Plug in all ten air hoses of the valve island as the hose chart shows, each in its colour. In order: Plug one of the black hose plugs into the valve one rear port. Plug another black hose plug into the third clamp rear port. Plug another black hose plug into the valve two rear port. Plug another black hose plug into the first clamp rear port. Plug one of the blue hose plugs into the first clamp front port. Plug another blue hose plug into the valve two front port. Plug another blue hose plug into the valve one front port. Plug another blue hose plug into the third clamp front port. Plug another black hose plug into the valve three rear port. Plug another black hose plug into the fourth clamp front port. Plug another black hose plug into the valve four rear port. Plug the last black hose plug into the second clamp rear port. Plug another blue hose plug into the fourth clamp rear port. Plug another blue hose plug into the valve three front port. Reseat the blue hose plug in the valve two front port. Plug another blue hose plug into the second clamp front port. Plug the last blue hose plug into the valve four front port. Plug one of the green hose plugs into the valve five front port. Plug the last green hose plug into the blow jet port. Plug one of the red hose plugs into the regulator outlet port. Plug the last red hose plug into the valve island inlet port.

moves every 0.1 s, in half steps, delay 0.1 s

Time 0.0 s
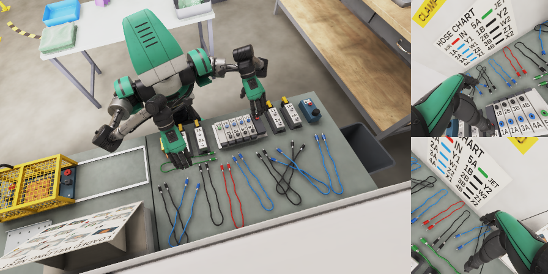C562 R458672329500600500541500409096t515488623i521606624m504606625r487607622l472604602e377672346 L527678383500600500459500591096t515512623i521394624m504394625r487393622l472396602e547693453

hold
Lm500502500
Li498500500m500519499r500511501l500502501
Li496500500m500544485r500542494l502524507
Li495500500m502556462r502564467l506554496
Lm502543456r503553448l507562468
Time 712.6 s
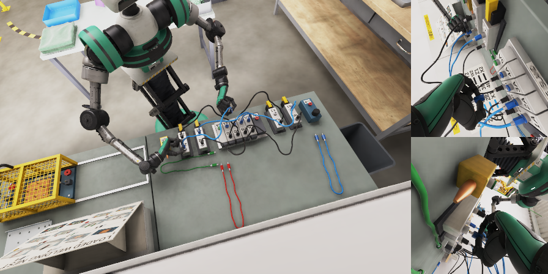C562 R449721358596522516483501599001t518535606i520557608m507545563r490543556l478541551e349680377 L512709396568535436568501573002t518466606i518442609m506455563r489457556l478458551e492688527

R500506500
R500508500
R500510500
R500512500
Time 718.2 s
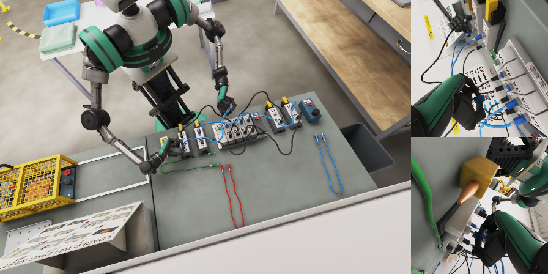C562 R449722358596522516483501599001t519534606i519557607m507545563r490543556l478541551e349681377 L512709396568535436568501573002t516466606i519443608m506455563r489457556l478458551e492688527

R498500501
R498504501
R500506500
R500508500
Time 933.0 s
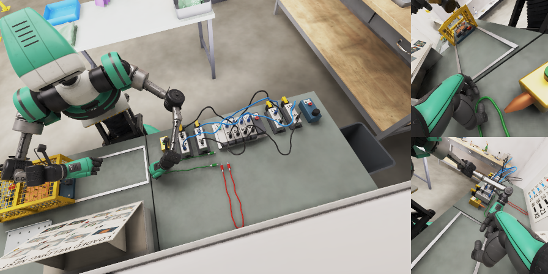C562 R352696325491597525594500534011t517528606i517566608m506543574r490540566l479539559e264691321 L413745333499600505598500522011t517472606i517434608m506457574r490460566l479461560e435703415

L498506501
L500504500
L500504500
hold
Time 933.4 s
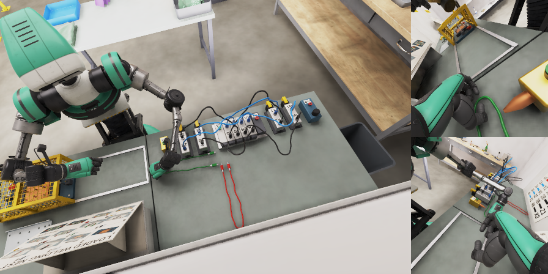C562 R352696326491597524594500534011t517528606i517566608m506543574r490540566l479539559e264691321 L413746333499600505598500522011t517472606i518434607m506457574r490460566l479461560e435703415

L500500500
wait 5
Lt500497500i500503500
Lt500495500i500505500
hold
L501502502i500505500
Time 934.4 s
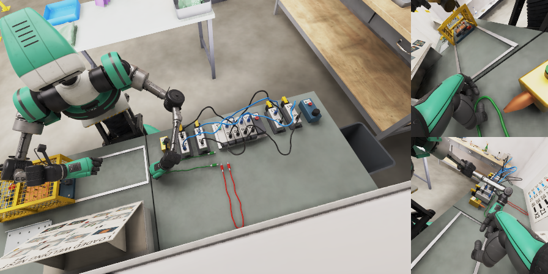C562 R352696325491597525594500534011t517528606i517566608m506543574r490540566l479539559e264691321 L413746333499600505598500522007t517468606i518437608m506457574r490460566l479461560e435703415

Li500505500
Lt500499500
Lt500498500i500505500
L500502500t500497500i500505500
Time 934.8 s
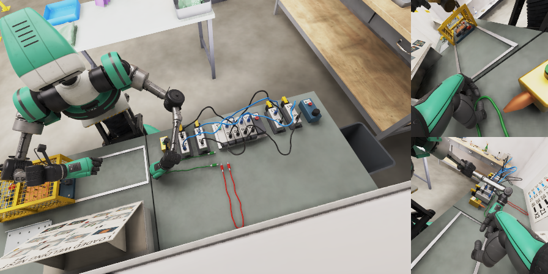C562 R352696325491597525594500534011t517528606i517566608m506543574r490540566l479539559e264691321 L413746333499600505598500522002t517466606i518442608m506457574r490460566l479461560e435703415

Lt500497500
Lt500497500i500504500
Lt500497500i500504500
Lt500497500i500505500
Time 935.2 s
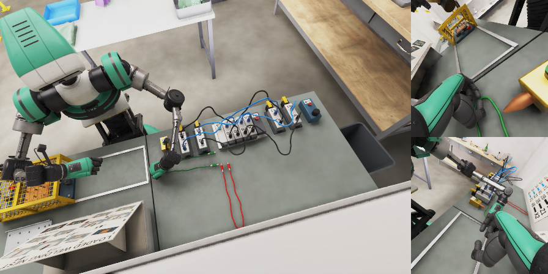C562 R352696325491597525594500534011t517528606i517566608m506543574r490540566l479539559e264691321 L413746333499600505598500522000t517463607i519445608m506457574r490460566l479461560e435703415

Lt500496500
Lt500495499i500503499
Lt501495497i501505497l500500499
Lt502488493i503511493m500500498r500499498l500500497
L500502500t503483488i504517488m501500497r500500497
Lt503482488
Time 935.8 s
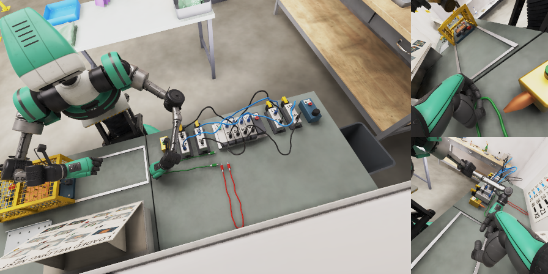C562 R352696325491597525594500534011t517528606i517566608m506543574r490540566l479539559e264691321 L413746333499600505598500522000t517463607i519447608m506457573r490460565l479461558e435703415

Lm500500497r500500497l501499498
Lm500500497r500500497l501499498
Lm500500497l501499498
Lm500500497r500500497l500500498
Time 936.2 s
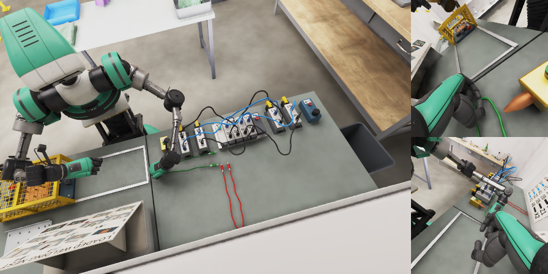C562 R352696325491597525594500534011t517528606i517566608m506543574r490540566l479539559e264691321 L413746333499600505598500522000t518462607i519447608m507457568r490460561l479460555e435703415

Lm500500497l500500498
Lm500500497r500499497l500500498
L501498502m500500497l500499498
L501494502m500499498r500499498
L500490500l500499499
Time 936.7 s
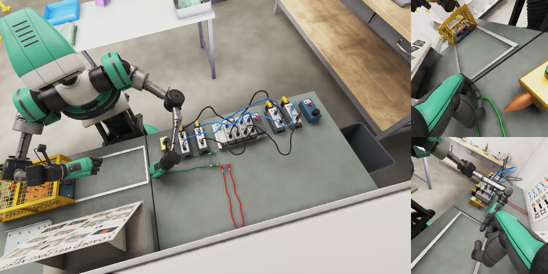C562 R352696325491597525594500534011t517528606i517566608m506543574r490540566l479539559e264691321 L413746333499600505598500522000t518462607i519447608m507457565r490459558l479460552e435703415

L500486500m500499499r500499499l500499499
L498482501m500499499
L500480500r499499499
L500478500r499499499
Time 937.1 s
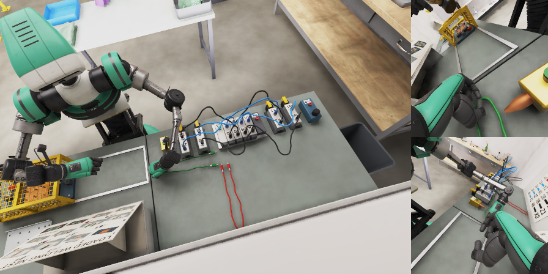C562 R352696325491597525594500534011t517528606i517566608m506543574r490540566l479539559e264691321 L413743333499600505598500522000t518462607i519447608m507455563r490458557l478458551e435702415

L500476500
L500480500
Lr500499500
hold
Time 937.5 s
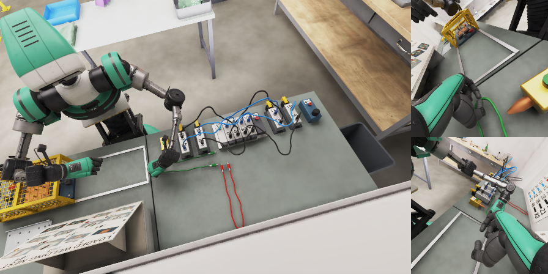C562 R352696325491597525594500534011t517528606i517566608m506543574r490540566l479539559e264691321 L413739333499600505598500522000t518462607i519447608m507455563r490458556l478458551e436701414

hold
L501488494498498501500
L502474489496496505500
L504456481495494506500
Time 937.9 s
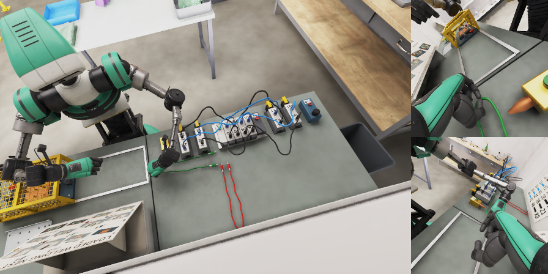C562 R352696325491597525594500534011t517528606i517566608m506543574r490540566l479539559e264691321 L414737332497600504597502523000t518462607i519447608m507455563r490457556l478458551e436700414

L507446475493494507500
L508438470491492508500
L507440471492492510500
L507440468494486512500
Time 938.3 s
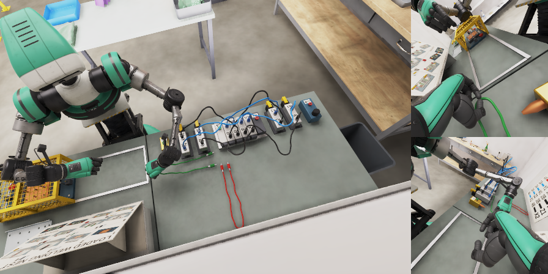C562 R352696325491597525594500534011t517528606i517566608m506543574r490540566l479539559e264691321 L415726326491600498596509528000t518462607i519447608m507455563r490457556l478458551e436698411

L507442468494482512500
L508440465494480512500
L508442465495478511500
L508442465495478511500
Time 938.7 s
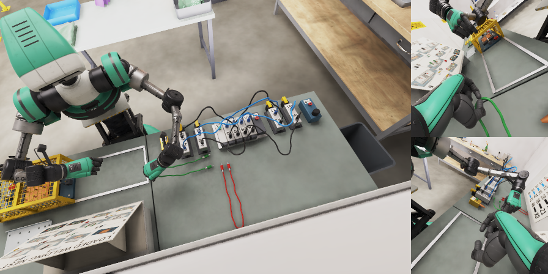C562 R352696325491597525594500534011t517528606i517566608m506543574r490540566l479539559e264691321 L416714319484598493590518540000t518462607i519447608m507455563r490457556l478458551e435695407

L509446467495476511500e504480492
L510446466492476510500
L513450469492476510500
L511454473492476510500
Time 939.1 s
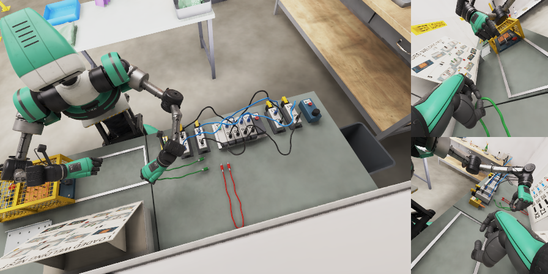C562 R352696325491597525594500534011t517528606i517566608m506543574r490540566l479539559e264691321 L418703312478597486581526553000t518462607i519447608m507455563r490457556l478458551e436691405

L512458475493474507500
L510460476493472505500
L511462478493472505500
L510464479493474505500
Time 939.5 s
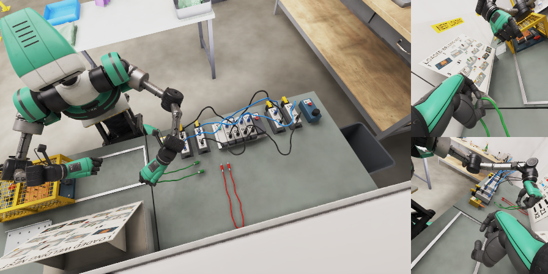C562 R352696325491597525594500534011t517528606i517566608m506543574r490540566l479539559e265691321 L420695307477595478569532565000t517462607i519447608m507455563r490457556l478458551e436690406

L510466479493474505500
L510468479493474505500
L511472480493472505500
L509474482493472505500
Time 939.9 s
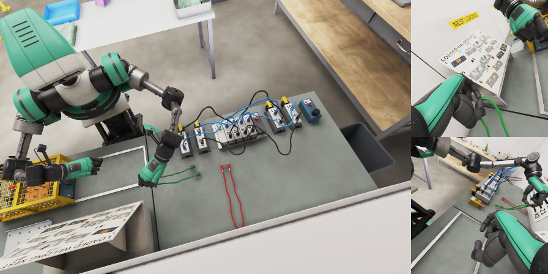C562 R352696325491597525594500534011t517528606i517566608m506543574r490540566l479539559e265691321 L422689302479593470554537575000t517462607i519447608m507455563r490457556l478458551e437689407

L507476483493474505500
L505482487495476503500
L505486489495480503500
L504492492497486502500
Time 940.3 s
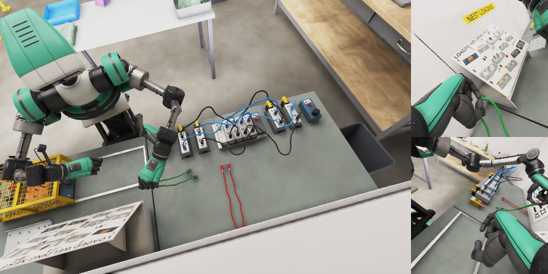C562 R352696325491597525594500534011t517528606i517566608m506543574r490540566l479539559e265691321 L424685299482591463540541582000t517462607i519447608m507455563r490457556l478458551e438689409

L504494495497490502500
hold
L500498500
hold
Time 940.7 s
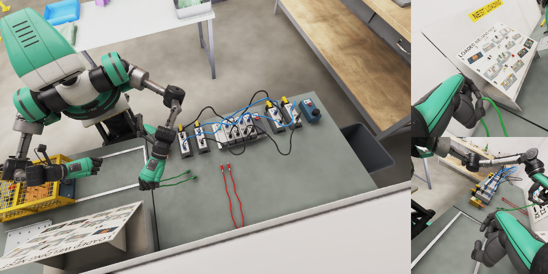C562 R352696325491597525594500534011t517528606i517566608m506543574r490540566l479539559e265691321 L424684298483591461536542583000t517462607i519447608m507455563r490457556l478458551e438689410

hold
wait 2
L497492499500494500500
L494486499500488500500
L493480500500482500500e508488511
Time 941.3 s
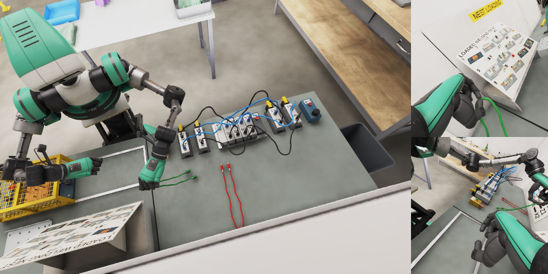C562 R353696325491597525594500534011t517528606i517566608m506543574r490540566l479539559e265691321 L424683298484591461534542584000t517462607i519447608m507455563r490457556l478458551e439689410

L490478500500478500500
L490476500499474498500
L490478500499474498500
L493480500500474500500
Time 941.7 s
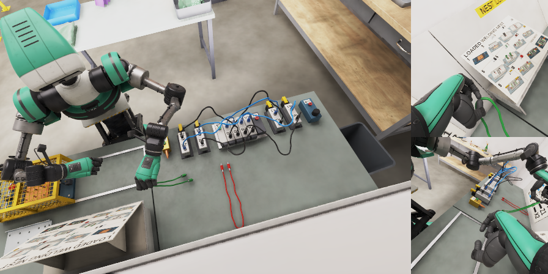C562 R352696325491597525594500534011t517528606i517566608m506543574r490540566l479539559e264691321 L423679298491591459521542588000t517462607i519447608m507455563r490457556l478458551e440686412

L496482501500474500500
L496486501500474500500
L497486502500474500500
L497488502500474500500
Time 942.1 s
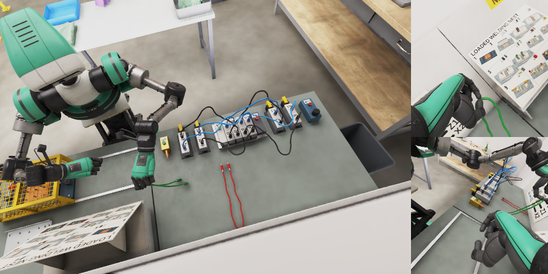C562 R352696325491597525594500534011t517528606i517566608m506543574r490540566l479539559e264691321 L422676298498591458504542591000t517462607i519447608m507455563r490457556l478458551e440685411

L495488503499474498500
L495490503499474498500
L495490506500474500500
L495490506500474500500
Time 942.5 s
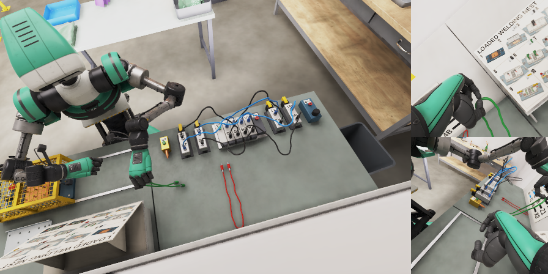C562 R352696325491597525594500534011t517528606i517566608m506543574r490540566l479539559e265691321 L422674298506590458488543590000t517462607i519447608m507455563r490457556l478458551e440684410

L495490506500476500500
L495494506500478500500
L496496505502480499500
L496498505502486499500
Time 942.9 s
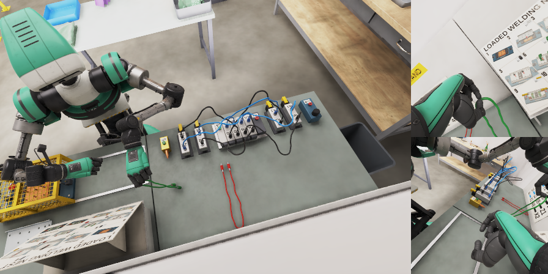C562 R352696325491597525594500534011t517528606i517566608m506543574r490540566l479539559e265691321 L421673299512590459473543586000t517462607i519447608m507455563r490457556l478458551e439683407

L498498504500492500500
L499500503500496500500
hold
L500498500
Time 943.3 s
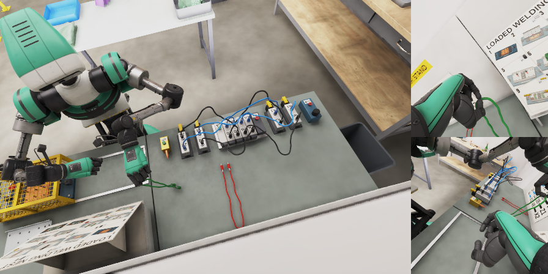C562 R352696325491597525594500534011t517528606i517566608m506543574r490540566l479539559e264691321 L421673300515590460468543585000t517462607i519447608m507455563r490457556l478458551e438683406

hold
hold
hold
hold
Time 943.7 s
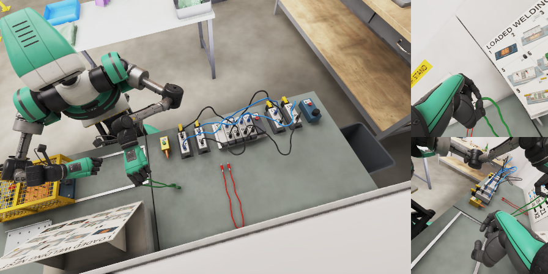C562 R352696325491597525594500534011t517528606i517566608m506543574r490540566l479539559e264691321 L421672300515590460468543585000t517462607i519447608m507455563r490457556l478458551e438683406

L499494503500498500500
L501490504
L500482507500498500500
L500480507
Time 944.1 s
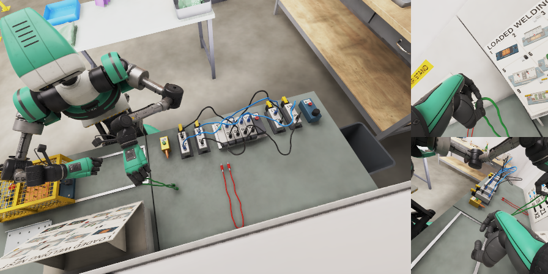C562 R352696325491597525594500534011t517528606i517566608m506543574r490540566l479539559e264691321 L421671301515591460468543584000t517462607i519447608m507455563r490457556l478458551e438682406

L500476510500498500500
L500476510500496500500e502482499
L501476509
L500476507500498500500
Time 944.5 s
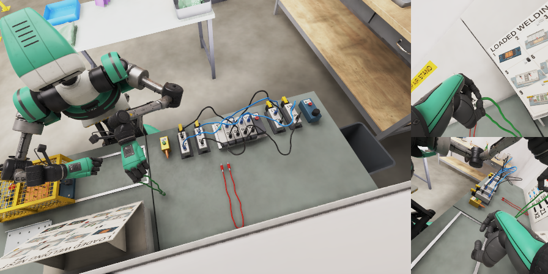C562 R352696325491597525594500534011t517528606i517566608m506543574r490540566l479539559e264691321 L421666302516590461466543584000t517462607i519447608m507455563r490457556l478458551e439679406

L500480507501498502500
L500482507
L501488504500498500500
L499490503
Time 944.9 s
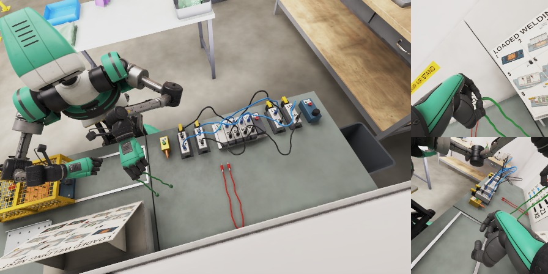C562 R352696325491597525594500534011t517528606i517566608m506543574r490540566l479539559e264691321 L421663304516591461465542584000t517462607i519447608m507455563r490457556l478458551e439678405

hold
hold
hold
hold
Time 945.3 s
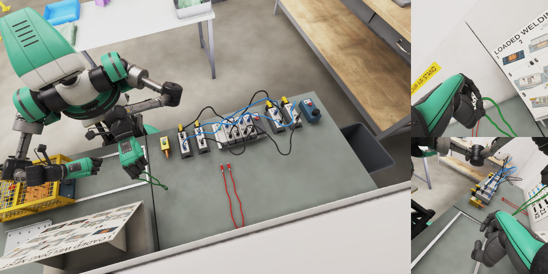C562 R352696325491597525594500534011t517528606i517566608m506543574r490540566l479539559e264691321 L421662304516591461465542583000t517462607i519447608m507455563r490457556l478458551e438677405

hold
hold
hold
hold
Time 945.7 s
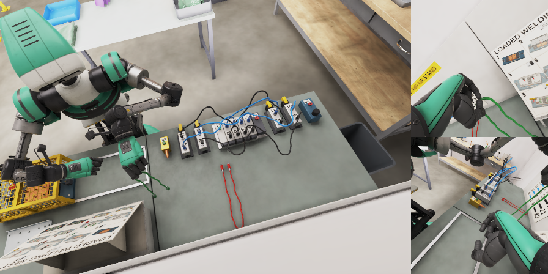C562 R352696325491597525594500534011t517528606i517566608m506543574r490540566l479539559e264691321 L421662304516591461465542583000t517462607i519447608m507455563r490457556l478458551e438677405

hold
hold
hold
hold
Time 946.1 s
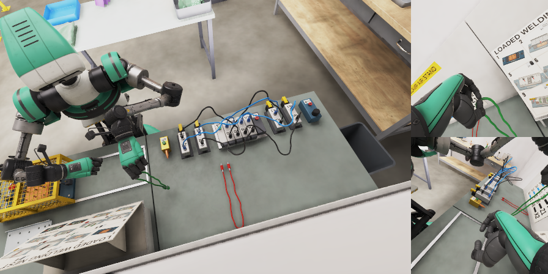C562 R352696325491597525594500534011t517528606i517566608m506543574r490540566l479539559e264691321 L421662304516591461465542583000t517462607i519447608m507455563r490457556l478458551e438677405

hold
hold
hold
hold
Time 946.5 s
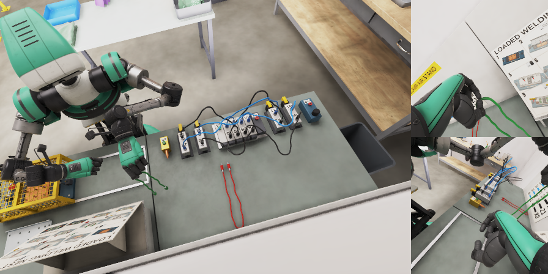C562 R352696325491597525594500534011t517528606i517566608m506543574r490540566l479539559e264691321 L421662304516591461465542583000t517462607i519447608m507455563r490457556l478458551e438677405

hold
hold
hold
hold
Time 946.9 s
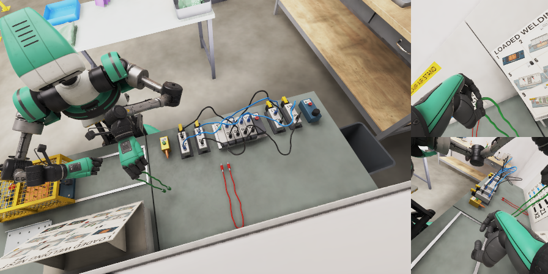C562 R352696325491597525594500534011t517528606i517566608m506543574r490540566l479539559e264691321 L421662304516591461465542583000t517462607i519447608m507455563r490457556l478458551e438677405

hold
hold
hold
hold
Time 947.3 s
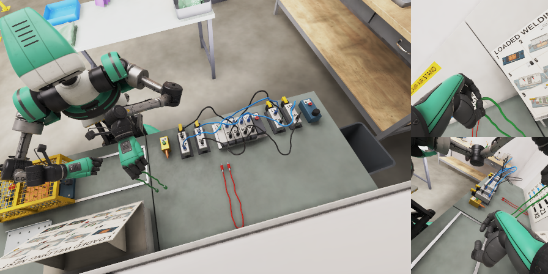C562 R352696325491597525594500534011t517528606i517566608m506543574r490540566l479539559e264691321 L421662304516591461465542583000t517462607i519447608m507455563r490457556l478458551e438677405

hold
hold
hold
hold
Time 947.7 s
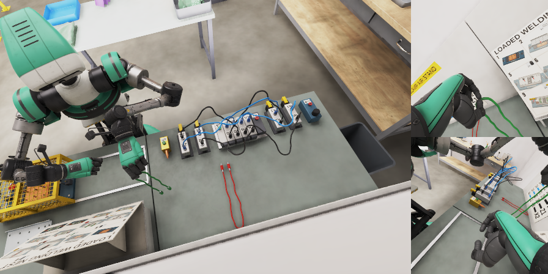C562 R352696325491597525594500534011t517528606i517566608m506543574r490540566l479539559e264691321 L421662304516591461465542583000t517462607i519447608m507455563r490457556l478458551e438677405

hold
hold
hold
hold
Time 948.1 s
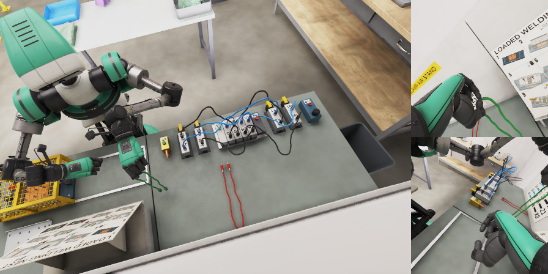C562 R352696325491597525594500534011t517528606i517566608m506543574r490540566l479539559e264691321 L421662304516591461465542583000t517462607i519447608m507455563r490457556l478458551e438677405

hold
hold
hold
hold
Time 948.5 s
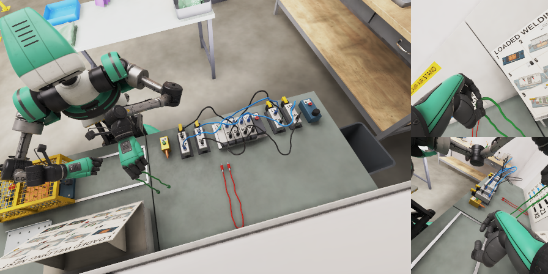C562 R352696325491597525594500534011t517528606i517566608m506543574r490540566l479539559e264691321 L421662304516591461465542583000t517462607i519447608m507455563r490457556l478458551e438677405

hold
hold
hold
hold
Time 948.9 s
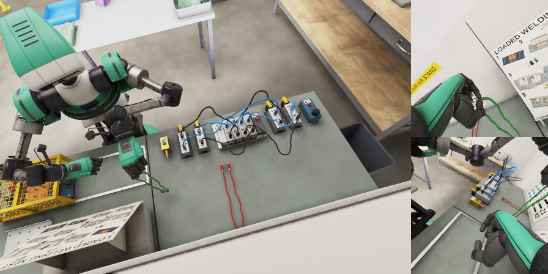C562 R352696325491597525594500534011t517528606i517566608m506543574r490540566l479539559e264691321 L421662304516591461465542583000t517462607i519447608m507455563r490457556l478458551e438677405

hold
hold
hold
hold
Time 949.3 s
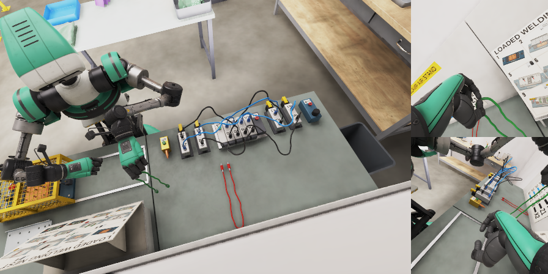C562 R352696325491597525594500534011t517528606i517566608m506543574r490540566l479539559e264691321 L421662304516591461465542583000t517462607i519447608m507455563r490457556l478458551e438677405

hold
hold
hold
hold
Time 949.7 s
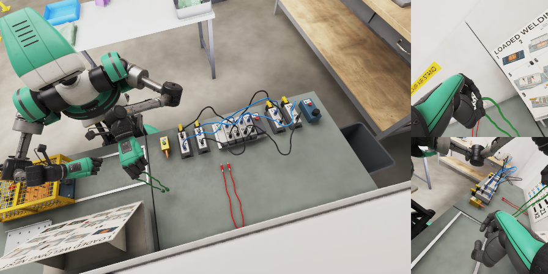C562 R352696325491597525594500534011t517528606i517566608m506543574r490540566l479539559e264691321 L421662304516591461465542583000t517462607i519447608m507455563r490457556l478458551e438677405

hold
hold
hold
hold
